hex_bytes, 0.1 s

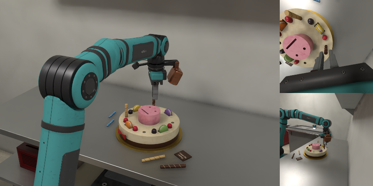R 71 561 1169, 0 100 0, -8 0 100, 17. Camera 1489, 0 43 91, 100 -1 0

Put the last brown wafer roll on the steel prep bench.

80B7FF80180480A7FFE7D
